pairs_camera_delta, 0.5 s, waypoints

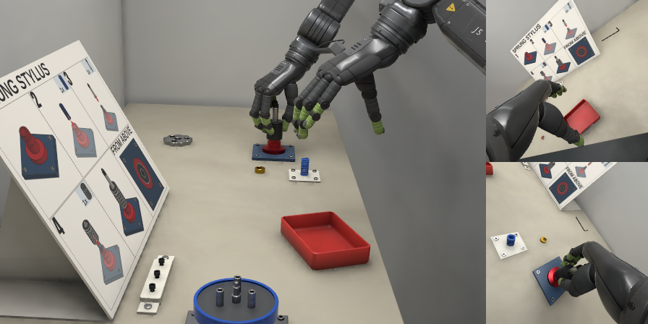R 69 -74 1331, -2 95 32, -89 13 -44, 24, tips 14 27 124, 24 64 125, 5 67 125, -10 43 56, -22 42 51. L 142 -51 930, -3 94 33, 99 -1 12, 96, tips 15 12 123, 21 -106 124, 4 -106 125, -13 -107 122, -28 -104 102. Base. Camera 427, 3 -94 -33

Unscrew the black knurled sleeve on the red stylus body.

R: position x=-2 y=-3 z=+2 rotation rx=+0.6 ry=-18.4 rz=-5.6 grip=-16 thumb thumb_x=+4 thumb_y=+42 thumb_z=-20 index index_x=-3 index_y=-19 index_z=-8 middle middle_x=+0 middle_y=-21 middle_z=-10 ring ring_x=+0 ring_y=+0 ring_z=+0 little little_x=+0 little_y=+0 little_z=+0 | L: position x=+0 y=+0 z=+0 | base forward=+0 left=+1 turn_left=+0.0
